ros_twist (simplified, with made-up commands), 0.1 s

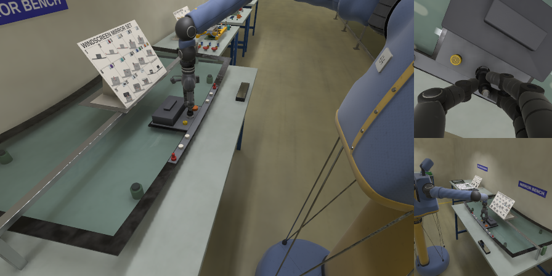R 744 -409 110, 1 -2 -100, 37 -93 3, 9, tips 0 -17 176, 15 14 178, -15 15 178. Base. Camera 444 540 701, 17 -76 -63, -98 -22 0

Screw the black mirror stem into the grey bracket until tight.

twist: {linear: {x: 0.003, y: -0.002, z: -0.015}, angular: {x: 0.00, y: 0.00, z: 0.00}}
gripper: {position: 0.000}
thumb: {thumb_x: 0.000, thumb_y: 0.000, thumb_z: 0.000}
index: {index_x: 0.000, index_y: 0.000, index_z: 0.000}
middle: {middle_x: 0.000, middle_y: 0.000, middle_z: 0.000}
cmd_vel: {linear: {x: 0.000, y: 0.000}, angular: {z: 0.00}}
